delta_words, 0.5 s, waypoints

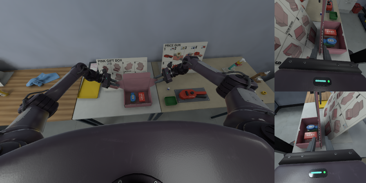R 150 615 434, -82 56 -7, -8 1 100, 30. L -159 634 410, 79 62 6, 8 0 -100, 17. Base. Camera 797, 0 88 47, 100 0 0

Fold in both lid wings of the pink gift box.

R right 0 tipaway 0 close 30 L right 0 tipaway 0 close 17 B500500500
